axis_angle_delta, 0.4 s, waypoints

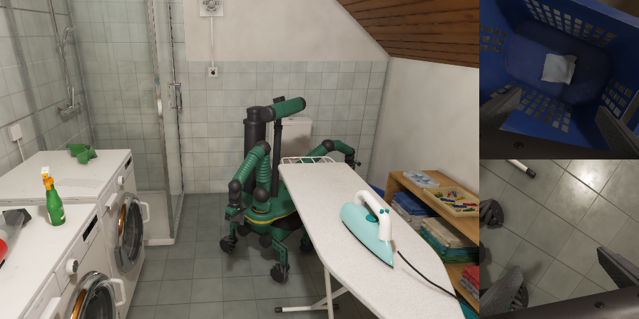R 92 -492 508, 0 0 -100, 1 -100 0, 110. L 280 704 417, 1 14 -99, -18 -97 -14, 110. Base. Camera 1039 -1601 1524, -59 71 -38, 77 64 0

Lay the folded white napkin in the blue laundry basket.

done
